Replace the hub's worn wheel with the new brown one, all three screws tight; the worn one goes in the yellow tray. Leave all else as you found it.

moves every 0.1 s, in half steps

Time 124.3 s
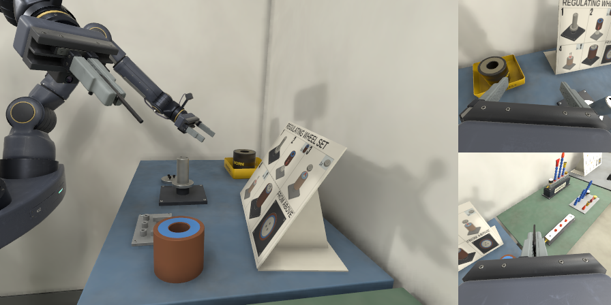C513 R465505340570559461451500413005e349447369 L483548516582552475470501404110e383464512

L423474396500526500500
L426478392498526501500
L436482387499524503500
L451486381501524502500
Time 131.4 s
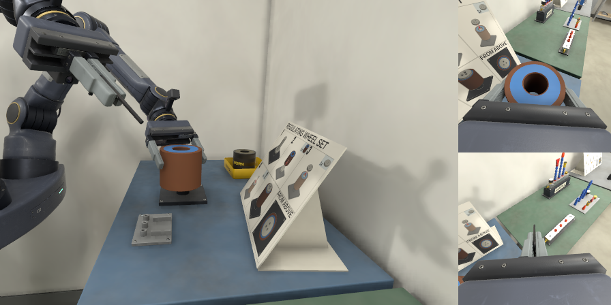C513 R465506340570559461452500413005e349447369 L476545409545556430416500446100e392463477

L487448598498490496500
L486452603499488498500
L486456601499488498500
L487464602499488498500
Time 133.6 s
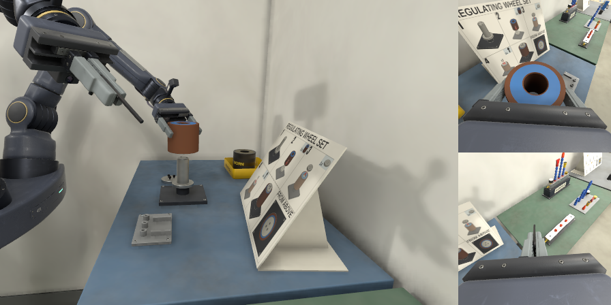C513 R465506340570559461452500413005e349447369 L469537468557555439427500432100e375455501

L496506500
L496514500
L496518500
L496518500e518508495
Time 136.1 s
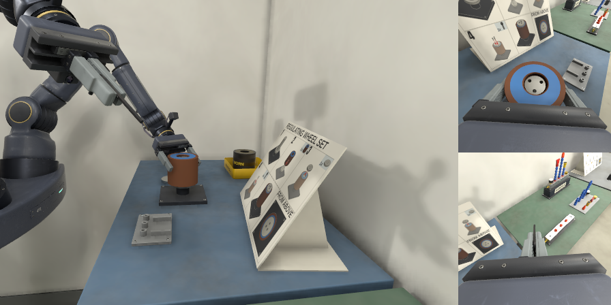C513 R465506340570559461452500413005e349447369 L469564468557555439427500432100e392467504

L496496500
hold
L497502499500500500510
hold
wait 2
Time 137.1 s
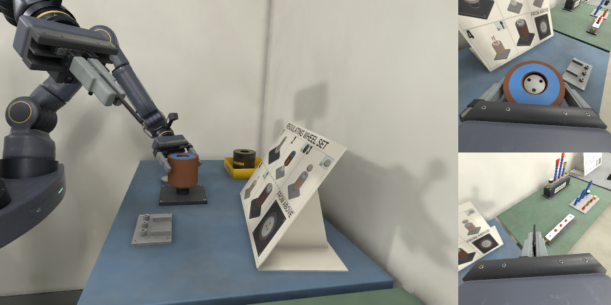C513 R465506340570559461452500413005e349447369 L469565468557555439427500432110e392467504

L479492520
L459486543
L441482566500500500482
L430482581501496502500
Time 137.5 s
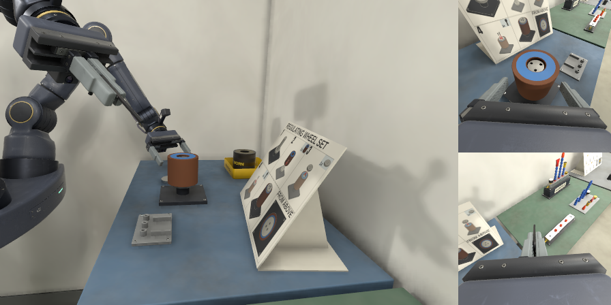C513 R465506340571559461452500413005e349447369 L459562479558555439427500431110e386464508

L431484590502490504500e443476520
L437490602502484504500e448480517
L445500607505480504500
L458528595506480506500
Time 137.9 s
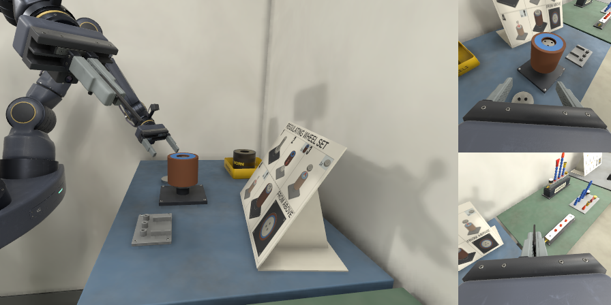C513 R465505340571559461452500413005e349447369 L446561501563558448437500423092e374460513

L467554582504478507500
L481574549503480505500
L492580523504484503500
L497562506
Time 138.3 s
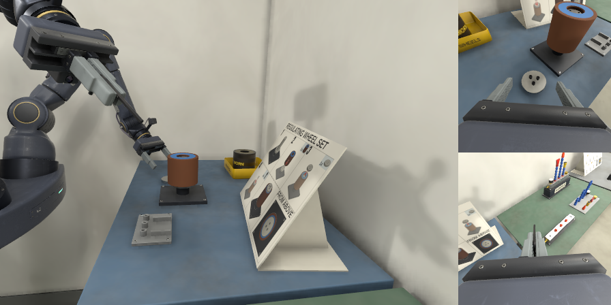C513 R465505340571559461452500413005e349447369 L443576510567561457447500415092e381467519

L498534501501496502500
L497512499
L497502499
hold
hold
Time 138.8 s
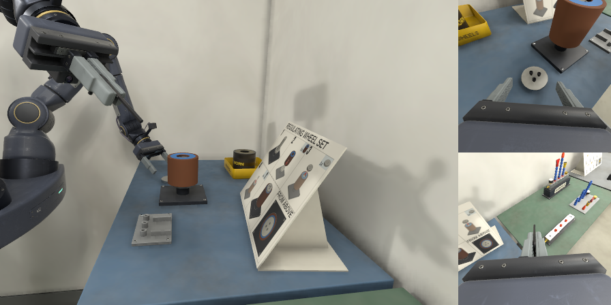C513 R465505340571559461452500413005e349447369 L443580511567561459448500414092e384470521

L504504495502502499500
L511510492
L522520486
L526526481
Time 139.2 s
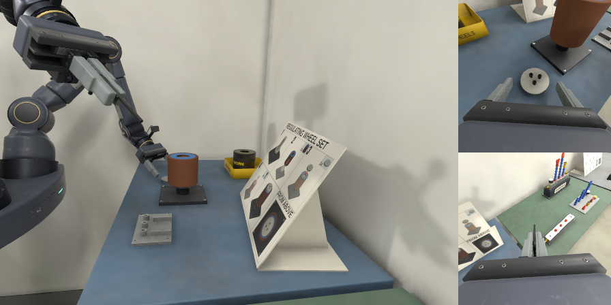C513 R465505340571559461452500413005e349447369 L446584508567562459447500415092e387472520

L526524481
L522518486
L513512491
L506506494
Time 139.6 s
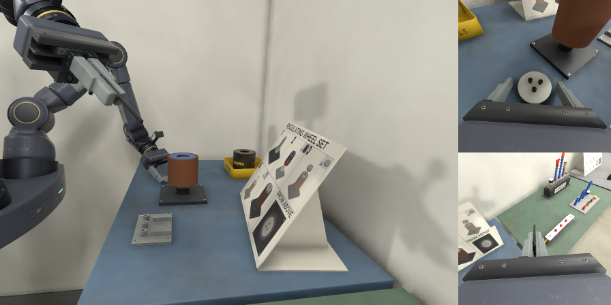C513 R465505340571559461452500413005e349447369 L451588506567562459447500415092e392476520

L501500497
L499500498
hold
L500498500500500500460
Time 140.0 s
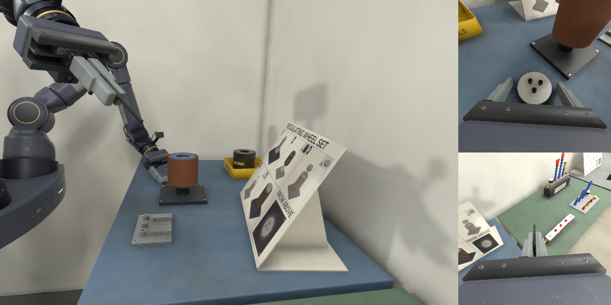C513 R465505340571559461452500413005e349447369 L451588506567561459447500415092e393477520

L497498499500500500460
L497498499500500500460
hold
hold
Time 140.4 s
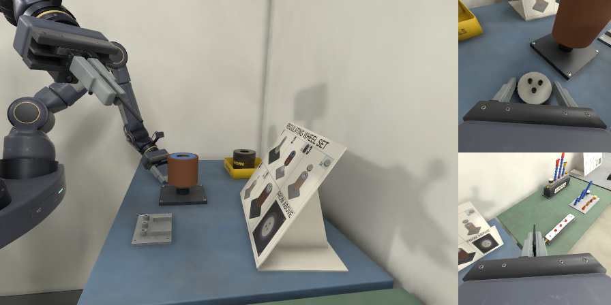C513 R465505340571559461452500413005e349447369 L451588506567562459447500415071e393476520

L500498500500500500460
L500498500500500500490
L497498499500500500490
L497498499500500500490
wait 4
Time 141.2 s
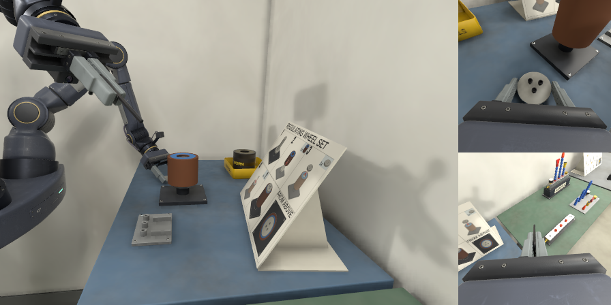C513 R465505340571559461452500413005e349447369 L451588506567562459447500415071e393476520

L497488499
L497474499
L500444500499502498500
L499418498499504498500e451446477
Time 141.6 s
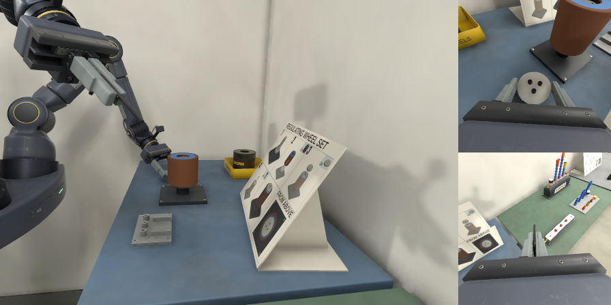C513 R465505340570559461452499413005e349447369 L451580506567562458447500415071e389472519

L497402499500506500500e440438469
L498394496500510500500
L499394494499512498500
L503398489499512498500
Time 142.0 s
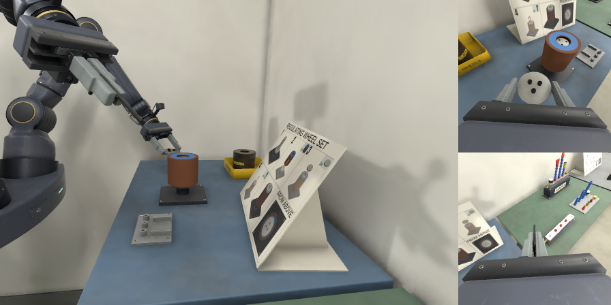C513 R465505340571559461452500413005e349447369 L451558505563562453440500420071e374459512

L512408471499510498500
L522420449500510500500
L532448428500512500500
L540472415499512498500
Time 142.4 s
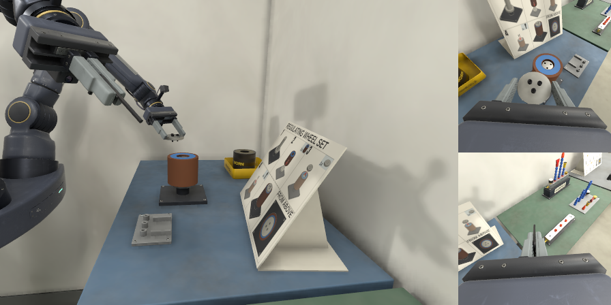C513 R465505340571559461452500413005e349447369 L457544492559562448434500425071e367454507

L542490409499510498500
L542496409499508498500
L535508417499506498500
L527520437
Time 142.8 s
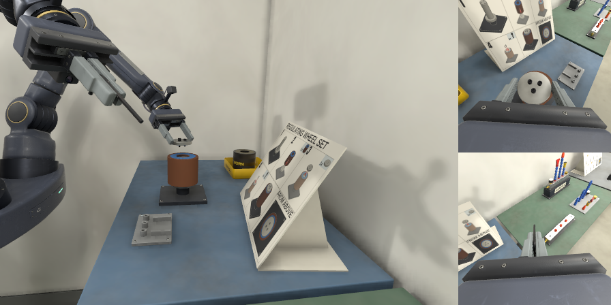C513 R465506340571559461452500413005e349447369 L466545474556561445430500429071e374456502

L517524464
L507522483500500500500
L499512498
L496502502
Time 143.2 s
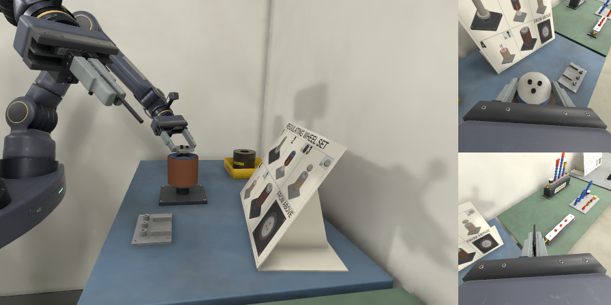C513 R465506340571559461452500413005e349447369 L468549470556562445430500429071e379458501

hold
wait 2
L498500501
L498502501
L497506499
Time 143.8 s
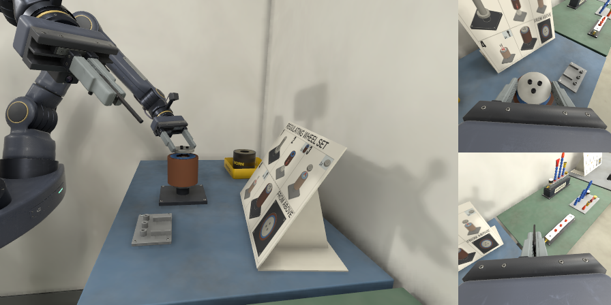C513 R465505340571559461452500413005e349447369 L468550470556562445430500429071e380458501

L496510500e509504495
L496512500
L497510499
L498508501
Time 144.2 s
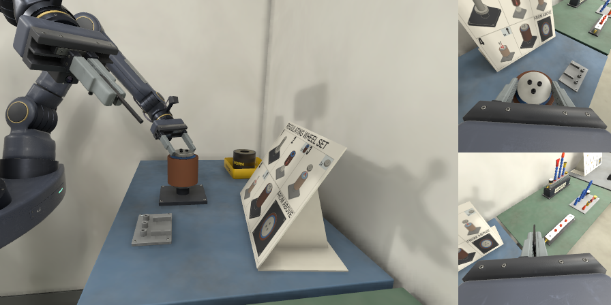C513 R465506340570559461452500413005e349447369 L467553470556562445430500429071e382459501

L498504501
hold
hold
L498500501500498500518
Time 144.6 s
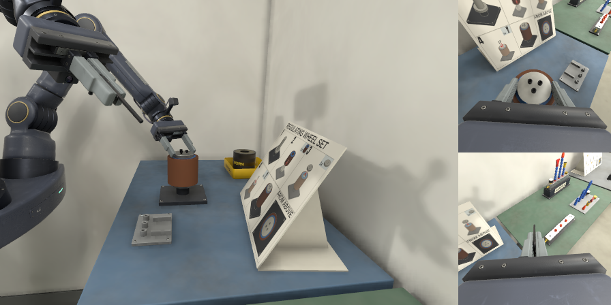C513 R465505340571559461452500413005e349447369 L468554470556562445430500429071e382459501

hold
hold
hold
hold
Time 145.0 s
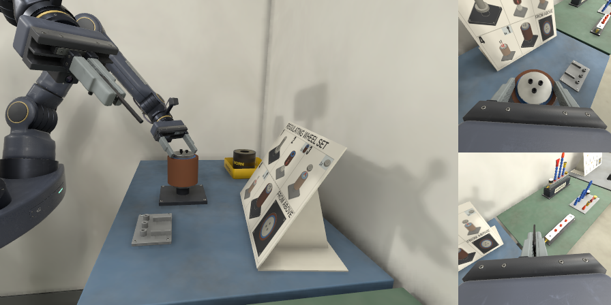C513 R465506340571559461452500413005e349447369 L468554470557562445430500428088e382459501

hold
L497498499
L492492507
R498498501 L482482517
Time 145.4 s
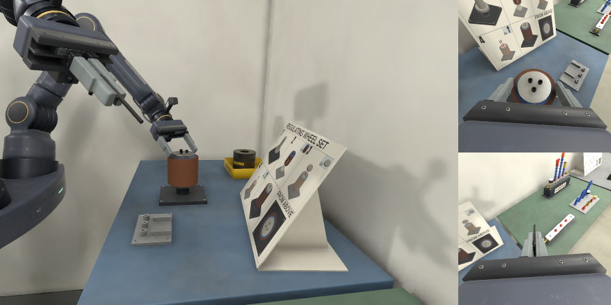C513 R465506340570559461452500413005e349447369 L467553471556562445430500428089e382459501

R498500513501498502500 L461466537
R497502529501494506500 L443454554500502500460
R498508560500486513500 L428450569500502500460
R501514590500480521500 L423456576500502500460
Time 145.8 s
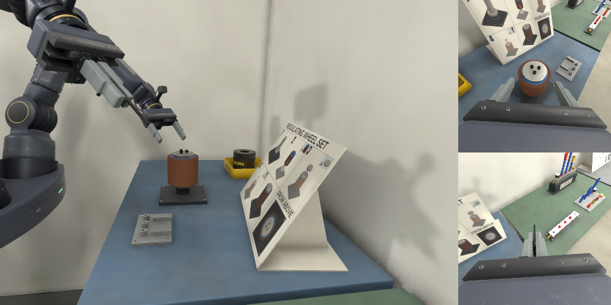C513 R465507347569563465456498410005e349448367 L456545481556561445430500429084e368454505

R502516613498474526500 L420462580500502500460
R501518623499472528500 L423470576500502500460
R500520625500470530500 L436476562
R501518623500470530500 L454482545
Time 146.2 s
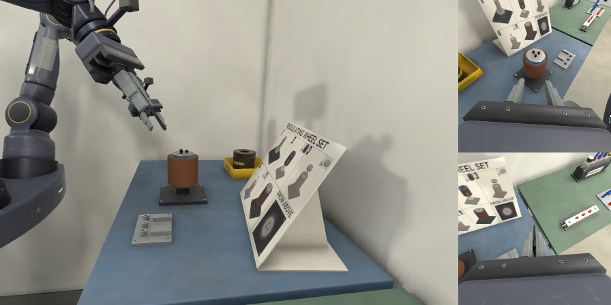C513 R466511376559578479480489403005e360450356 L439537499556561444429500429036e352451509

R501518623501472527500 L475490525
R499518624501472527500e642550450 L488496511
R498518622500472530500e647554482
R498518622500472530500e641552517
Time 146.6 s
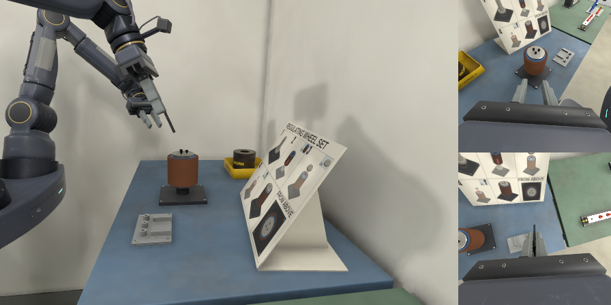C513 R466515403544589490504487401005e389459346 L437537501556561444429500429030e349451509

R498518622499470528500
R496518623499470528500
R497518624500470530500
R496516623502472529500
